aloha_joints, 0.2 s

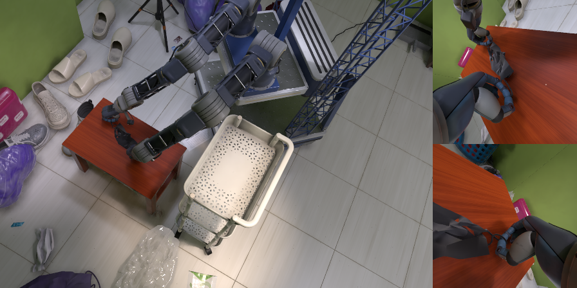R joints -42 90 -34 66 34 4 27, 815 81 350, 0 0 -100, 98 -20 0, 0, tips 15 32 91, 16 42 92, 5 36 56, -8 34 50. L joints 39 80 27 73 -8 28 -84, 729 300 381, -13 20 -97, -54 81 24, 0, tips 15 -30 91, 17 -41 91, 6 -38 54, -8 -35 48. Torso joints 257. Camera 794 878 1842, -25 -35 -90, -95 28 16
[0.689, 1.399, 0.476, 1.277, -0.133, 0.496, -1.464, 0.00, 0.015, -0.030, 0.091, 0.017, -0.041, 0.091, 0.006, -0.038, 0.054, -0.008, -0.035, 0.048, -0.739, 1.569, -0.596, 1.146, 0.597, 0.077, 0.469, 0.00, 0.015, 0.032, 0.091, 0.016, 0.042, 0.092, 0.005, 0.036, 0.056, -0.008, 0.034, 0.050, 0.257]

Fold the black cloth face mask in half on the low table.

[0.689, 1.399, 0.476, 1.277, -0.133, 0.496, -1.464, 0.00, 0.015, -0.035, 0.088, 0.017, -0.037, 0.089, 0.006, -0.038, 0.054, -0.008, -0.035, 0.049, -0.737, 1.564, -0.593, 1.151, 0.595, 0.074, 0.465, 0.00, 0.015, 0.040, 0.088, 0.018, 0.035, 0.087, 0.005, 0.036, 0.054, -0.008, 0.034, 0.048, 0.257]
